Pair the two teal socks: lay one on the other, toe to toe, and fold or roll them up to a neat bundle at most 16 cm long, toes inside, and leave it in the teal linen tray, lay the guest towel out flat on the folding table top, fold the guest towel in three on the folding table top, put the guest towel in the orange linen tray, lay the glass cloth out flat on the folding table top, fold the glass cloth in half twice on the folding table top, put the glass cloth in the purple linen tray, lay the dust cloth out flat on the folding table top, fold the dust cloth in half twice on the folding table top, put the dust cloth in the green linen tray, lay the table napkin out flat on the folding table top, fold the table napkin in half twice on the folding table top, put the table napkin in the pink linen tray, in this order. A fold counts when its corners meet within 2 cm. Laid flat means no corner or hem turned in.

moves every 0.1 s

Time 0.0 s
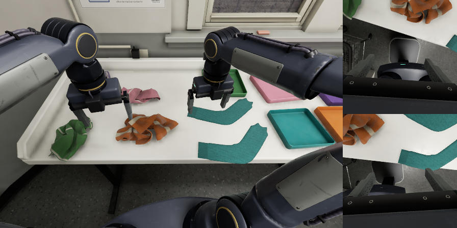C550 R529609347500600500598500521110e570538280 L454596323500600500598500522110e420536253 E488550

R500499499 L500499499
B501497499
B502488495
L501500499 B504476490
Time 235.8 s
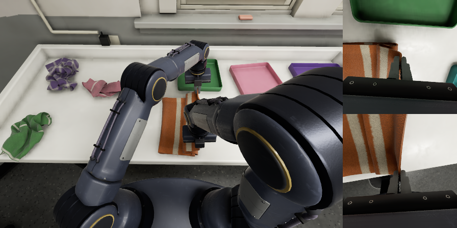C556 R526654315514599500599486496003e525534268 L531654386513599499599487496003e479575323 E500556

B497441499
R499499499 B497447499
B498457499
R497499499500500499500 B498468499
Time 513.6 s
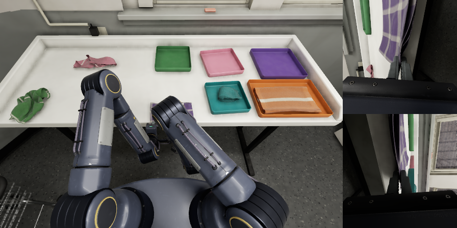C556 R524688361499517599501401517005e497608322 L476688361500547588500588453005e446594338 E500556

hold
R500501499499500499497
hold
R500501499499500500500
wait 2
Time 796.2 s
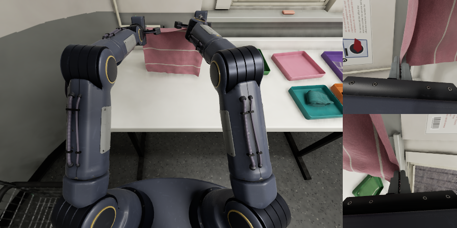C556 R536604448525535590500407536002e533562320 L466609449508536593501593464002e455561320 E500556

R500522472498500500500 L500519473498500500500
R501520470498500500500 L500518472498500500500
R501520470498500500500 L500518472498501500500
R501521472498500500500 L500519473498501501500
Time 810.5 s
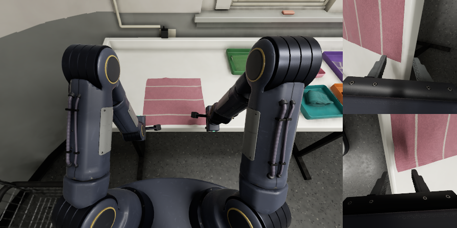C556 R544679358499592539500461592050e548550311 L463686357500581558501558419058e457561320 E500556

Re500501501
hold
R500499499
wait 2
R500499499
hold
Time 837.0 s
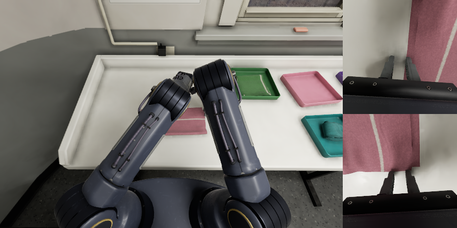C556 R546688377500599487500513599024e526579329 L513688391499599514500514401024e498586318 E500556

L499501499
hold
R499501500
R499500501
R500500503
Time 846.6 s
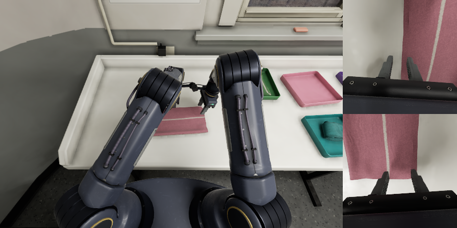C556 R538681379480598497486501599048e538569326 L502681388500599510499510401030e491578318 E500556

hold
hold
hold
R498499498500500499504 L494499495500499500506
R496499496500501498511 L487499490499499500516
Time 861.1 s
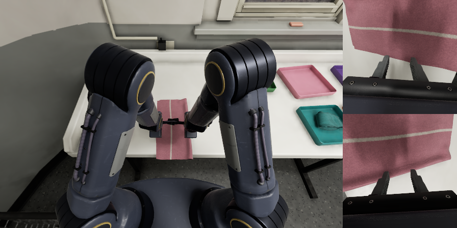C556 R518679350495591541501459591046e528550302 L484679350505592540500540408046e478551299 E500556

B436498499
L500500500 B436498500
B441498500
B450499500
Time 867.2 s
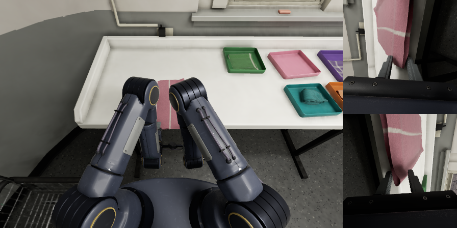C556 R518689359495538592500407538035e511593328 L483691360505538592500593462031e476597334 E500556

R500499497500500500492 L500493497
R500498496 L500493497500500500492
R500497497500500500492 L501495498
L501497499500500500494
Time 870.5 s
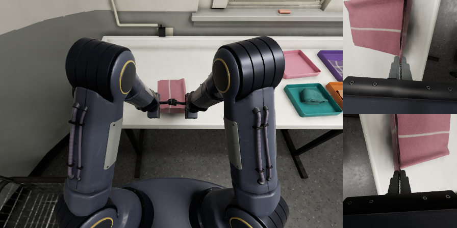C556 R518669372490589545501455589002e531549306 L482670373510589544500544410002e473551305 E500556

R500487512486500501500 L501485512486501500500
R499487512486499500500 L498487511486500500500e525515502
R500486512486499500500e491509507 L498487511486500500500e517516508
R500486512485500500500e492512511 L500487511486500500500
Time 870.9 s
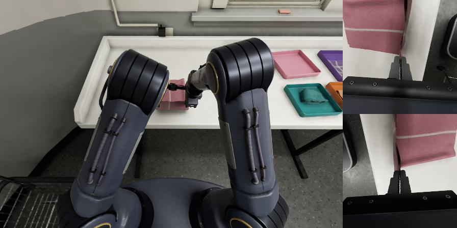C556 R518663378490596526500474597002e527551307 L482664378511596525500526403002e485556304 E500556

R499488511486500500500 L499488512486500501500
R500487512486500499500 L499488512486500501500
R500487512486500499500 L499488512486500501500
R500487512486500499500 L500487512486499500500
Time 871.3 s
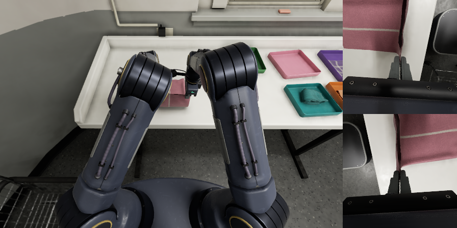C556 R518659382491599509500491600002e526557313 L482659383509599508499508400002e485563311 E500556

R500488512487500500500 L500488511486499500500
R500491509489500500500 L499491509489500500500
R500494505492500500500 L500493505493500500500
R499496502 L500496501497500500500
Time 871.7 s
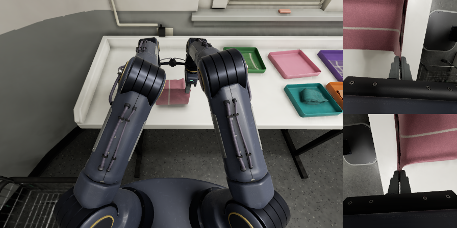C556 R518654387491599490500510600002e527565320 L482655388509599490500490401002e482570319 E500556

hold
L500499499
hold
hold
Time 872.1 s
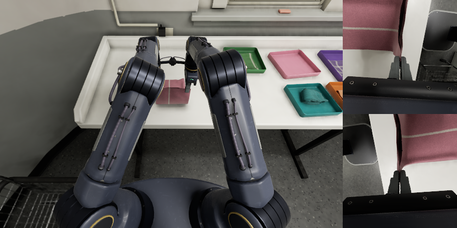C556 R518654388491599490500511599002e527566321 L482654388509599489500489401002e482571320 E500556

R500499498
R500499497 L500499497 B501500500
R500499496 L500499496 B502500500
R500499496 L500499496 B503500500
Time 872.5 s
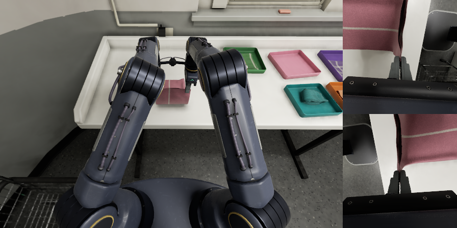C556 R518654387491599490500511599002e527565320 L482654387509599489500489401002e482570319 E500556

R500499495 L500500495 B504500500
R500499493 L500499493 B506500500
R500499492 L499499492499500500500 B507500500
R500499491 L499499491 B508500500
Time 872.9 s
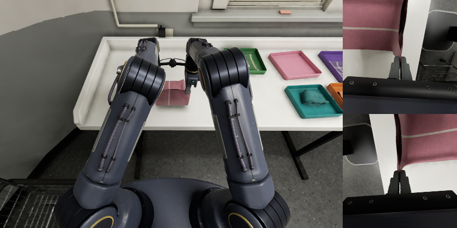C556 R518654384491599490500510599002e527564319 L482654385509599489500489401002e482568318 E500556

R500500490 L500500489 B509500500
R500499489 L500499488 B510500500
R499499488 L500499488e505495493 B511500500
R499499487 L500499487e506495493 B512500500
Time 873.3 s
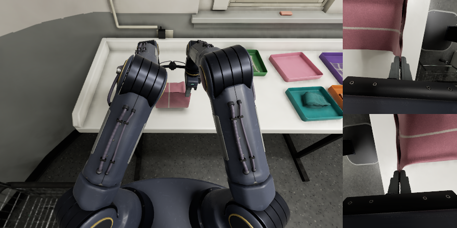C556 R518654380491599490500510599002e527561316 L482654381509599489500489401002e483566315 E500556

R500499487 L500499487 B513500500
R500499485e496494492 L499499486 B514500499
R500499485 L499499485 B514500499
R500499483 L499499483 B515500500
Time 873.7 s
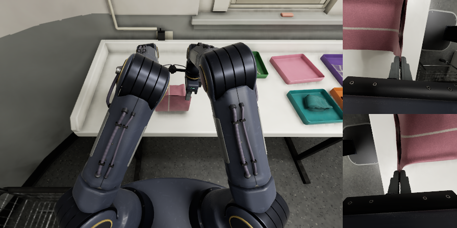C556 R518654375491599490500510599002e526557313 L482654376509599489500489401002e485562311 E500556

R500499483 L500499483 B515500500
R500500483 L500500483 B516500500
R499499483 L500500483 B516500500
R499499482 L500499482 B517500500
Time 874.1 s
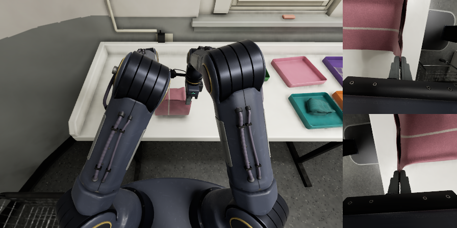C556 R518654368491599490500510599002e526553308 L482654368509599489500489401002e485558306 E500556

R500499481 L500499481 B518500500
R500500481 L500499481e504492489 B518500500
R500499481 L499499481e504493489 B518500500
R499499481 L499499482 B517500499
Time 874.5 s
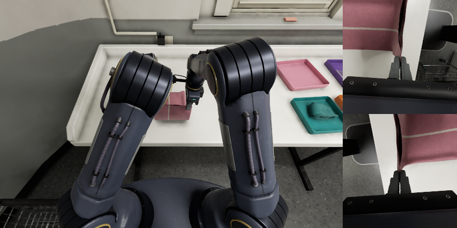C556 R518654361491599490500510599002e527549304 L482655362509599489500489401002e486555302 E500556

R499499481 L499499481 B518500499
R500499482 L500499481 B518500500
R500499482 L500499481 B518500500
R500500482e498494490 L500500482 B517500500
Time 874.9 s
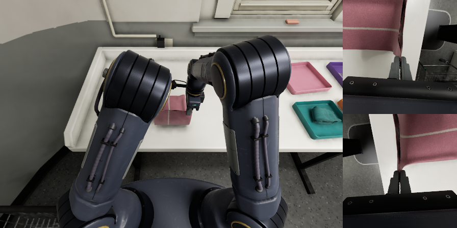C556 R518654354491599490500510599002e528546300 L482655354509599489500488401002e486551297 E500556

R499499481 L500499482 B517500500
R500499481 L499499482 B517500500
R500499482 L499499482e502495489 B517500500
R500500483 L500500483 B516500500
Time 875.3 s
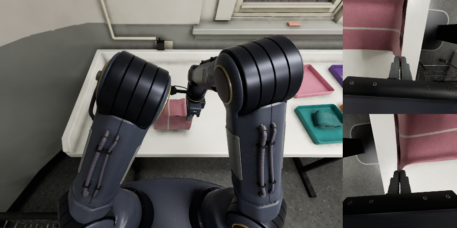C556 R518654346491599490500510599002e528543294 L482654346509599489500489401002e485548292 E500556

R499499484 L500499483 B515500500
R500499485 L499499485 B514500499
R500499485 L500499485 B514500500
R500500487 L500500486 B513500500
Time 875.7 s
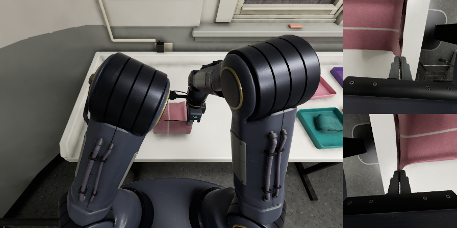C556 R518654340491599490500510599002e530541291 L482654341509599489500489401002e485546288 E500556

R500500487 L500500487 B512500500
R500499487 L500499488 B512500500
R499499488 L500499488 B511500500
R499500491 L500499490 B509500500
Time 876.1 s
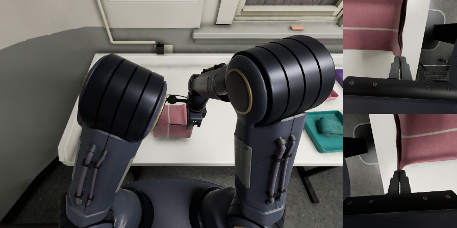C556 R517654336491599490500510599002e531539288 L482655336509599488500488401002e484544284 E500556

R500499491 L499500491 B508500500
R500499491 L500499492e502499495 B507500500
R500499493 L500499493e503500495 B506500499
R500499494 L500499494 B505500500
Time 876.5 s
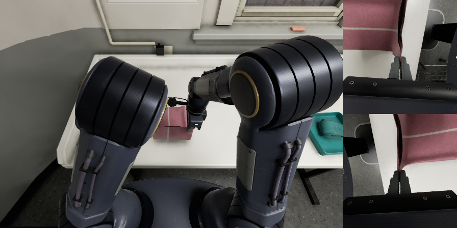C556 R517654333491599490500510599002e532538287 L482654333509599489500488401002e485543283 E500556

R500499495 L499499495 B504500500
B503500500
R500500498 L500500498
hold
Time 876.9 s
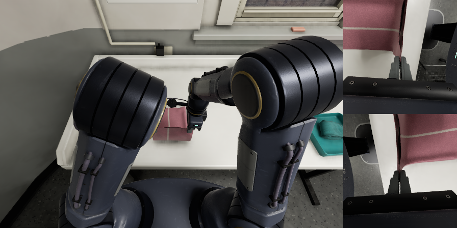C556 R518654332491599490500511599002e532538286 L482654332509599488500488401002e484543282 E500556

hold
L500499498
hold
hold
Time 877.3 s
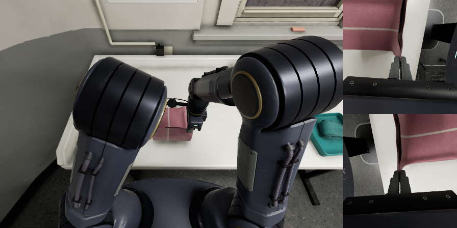C556 R518654332491599490500511599002e532538286 L482654332509599488500488401002e484543282 E500556

hold
hold
R500496503497500500500 L500496503497500500500
R499493507494500500500 L499493507494500500500
R499492513490500499500 L499492512491500501500
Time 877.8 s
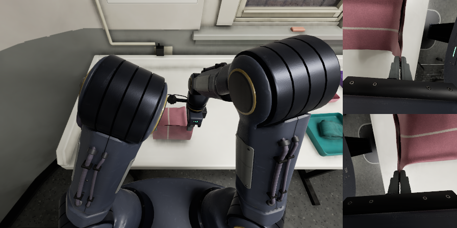C556 R517652334491598484500516599002e531539288 L482653335509598483500483401002e484544284 E500556

R499493516488499499500 L499492515489500501500
R499495518487499499500 L499494517488500501500
R498497518488500500500 L499497517488500501500
R498500518488500500500 L499501518488500501500
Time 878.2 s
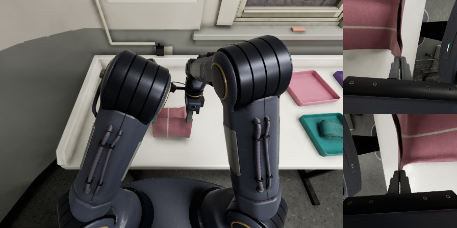C556 R517651342493594466500534594002e528545299 L481651342507594466501466406002e485550295 E500556

R499503519489500500500 L499504519489500500500e502526534
R499506520489500500500 L499506520489500499500e501528534
R499508519490500500500 L500508519490500499500
R500510518492500500500 L500511517492500500500
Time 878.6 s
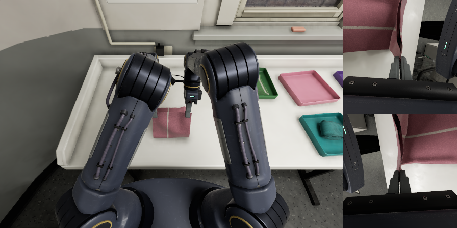C556 R516653350493588452500548588002e526556312 L481654350507588452500452412002e485561309 E500556

R500512517493500500500 L500513516493500500500
R500514516494500500500 L500514516494500500500
R499515515495500500500e496529521 L499515516495500500500
R499514515496500500500e497528519 L499516515496500500500
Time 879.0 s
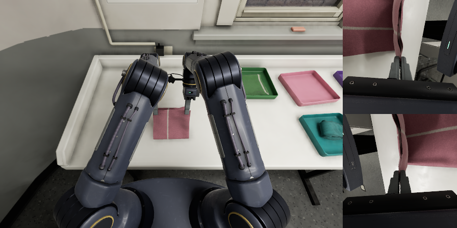C556 R516659357493583445500555584002e525568322 L481660357507583445500445417002e483572319 E500556

R499514515497500500500e500528518 L499516514497499500500
R499515515497500500500e502530517 L500516514497499500500
R499514515e502530516 L500515515
R500514515499500500500e503529514 L500515515499500499500
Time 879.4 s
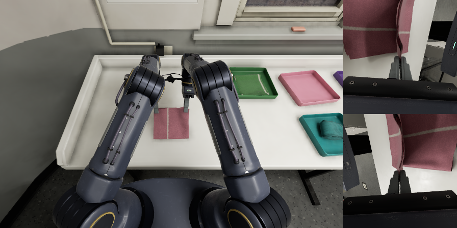C556 R516665364494581442500558581002e525579328 L481666364507581442501442419002e481582326 E500556

R500514515499501500500e504529514 L499515515499500500500
R499514515e504530513 L499515515
R500515516 L500515516
R500515515501500500500 L500515515501500499500
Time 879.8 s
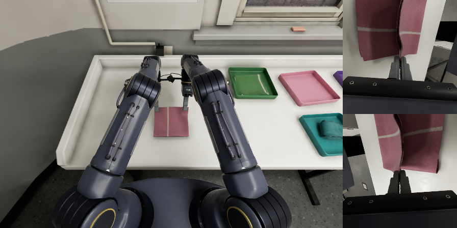C556 R516672371493581441500559581002e527591333 L481673371507581441501441419002e478593332 E500556

R500515515502500501500 L500515514502500499500
R500515514504500501500 L500515513504500500500
R501516513504500500500 L500516513505500500500
R500512509504500500500 L500512510504500500500
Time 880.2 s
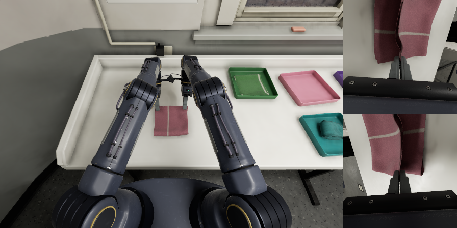C556 R516678377493583445500555583002e529601336 L480680377507583445500445416002e474601335 E500556

R500509506503500500500 L499509506503500500500
R499504502 L499504502
hold
hold
L500499499
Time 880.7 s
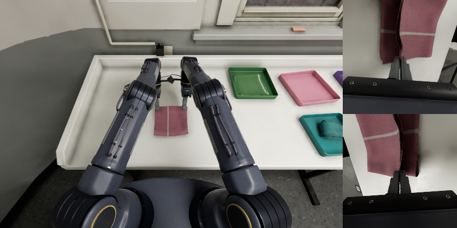C556 R516680379493584447500553585002e529603337 L480682378507584447500447415002e474604335 E500556

hold
hold
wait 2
L500499498
R500498498 L499499497
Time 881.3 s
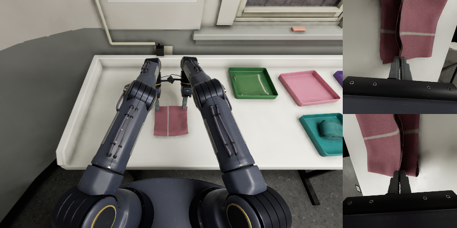C556 R516680379493584447500553584002e529603337 L480682378507584447500447415002e474604335 E500556

hold
hold
L500499499
hold
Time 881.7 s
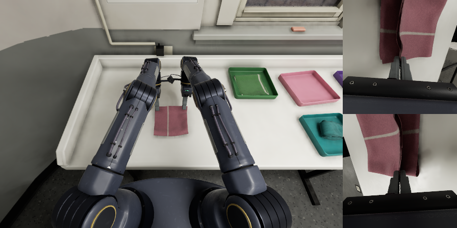C556 R516680379493584447500553584002e529603337 L480682378507584447500447415002e474603335 E500556

R500500499501500500500 L500500499
R500501499 L500501499501500500500
R500502500501500499500 L500503500
R500504501502499499500 L500504502502500501500
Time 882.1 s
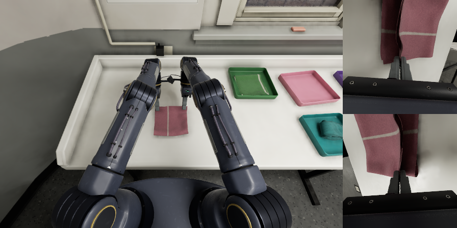C556 R516681379494585448500552585002e529603337 L480683378507585448500447415002e474604335 E500556

R501505502502499499500 L500505503502500501500
R500505501502500499500 L501505503502500501500
R500504501502500499500 L500505502
R500502500 L500504501501500500500
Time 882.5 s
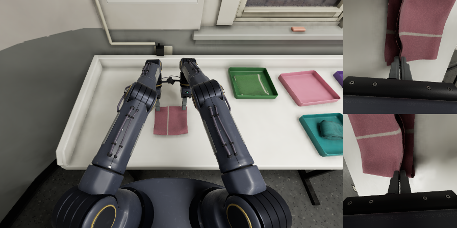C556 R516683380495586450500550587002e528604337 L480685380506586449501449414002e473606336 E500556

R500501500
L500500499501500500500
hold
hold
hold
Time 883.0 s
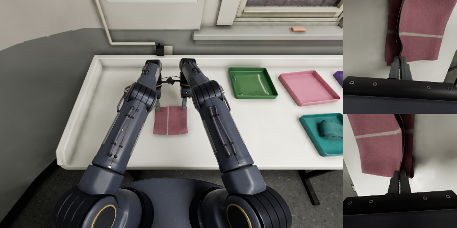C556 R516683381495587450500550587002e528605337 L480685380506586450501450413002e473606336 E500556

R500497497503500500515 L501498497503501500515
R500496494506500500523 L501496495506501501523
R500496495508500500500 L500496495509500501500
R500498498510500500529 L499498498511500500531e515476489
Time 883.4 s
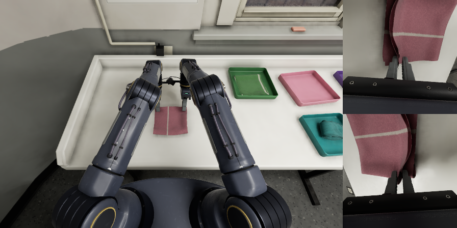C556 R516683379495589455500545589011e526596334 L481685379505589455501455411009e478598333 E500556

R501499502512500500500 L499499502512500500500e514480489
R501500503512500500509 L500499503512500500510e511482490
R501500504512500500500 L500499504512500500500e509483491
R500500504512500500507 L500500504511500500508e508485492
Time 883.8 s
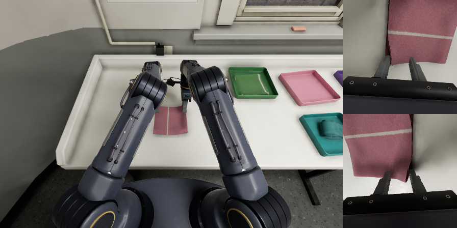C556 R516682381495596472500528596042e524585331 L480684381505596472501472404041e483589328 E500556

R500499505512500499500 L500501504512500500500
R500500503512500499506 L500500503512500500506
R500499501511500500500e492487490 L500499501511500501500
R499496500510500500504e493487490 L500495500510500501503
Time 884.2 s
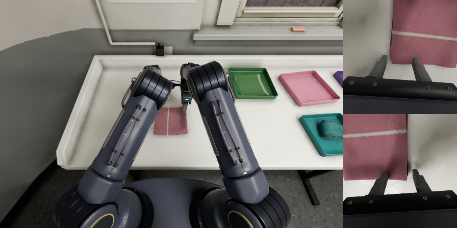C556 R516683383495599488500512599054e522578326 L480685382505599488501488401055e486583324 E500556

R500490499509500499500 L500491499509500501500
R500486498507500499500 L500486498507500501500
R500486498505500499500 L500487498505500501500
R500490498504500499500 L500489499504500501500
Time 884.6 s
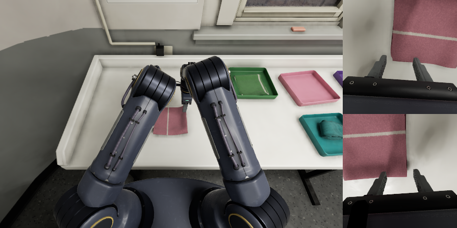C556 R516678383496600498500502600058e520571322 L480680382504600498501498400058e488576320 E500556

R500495498 L500494498
R500498499501500500505 L500497499501500500505
hold
R500499499
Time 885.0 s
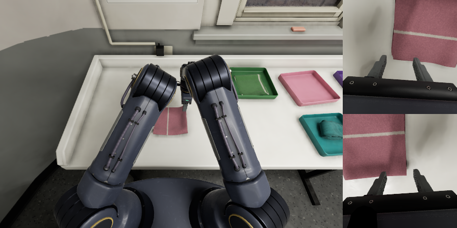C556 R516677382496600501500499600058e520570321 L480679382503600500501500400058e488575318 E500556

hold
L500499498500500500497
R500499499500500500497
hold
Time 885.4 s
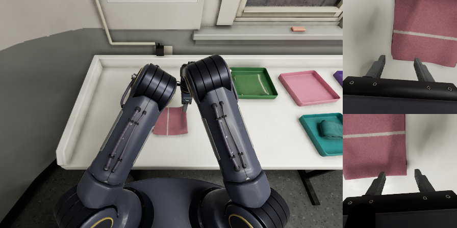C556 R516677382496600500500500600063e520569321 L480679382503600500501500400060e488574318 E500556

hold
hold
hold
L500500500
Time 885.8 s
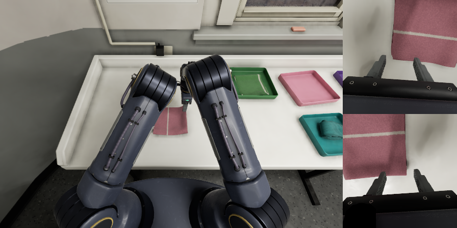C556 R516677382496600500500500600060e520569321 L480679382503600500501500400060e488574318 E500556

R500500500
hold
hold
hold
R497500495500500500504 L501499496500500500505
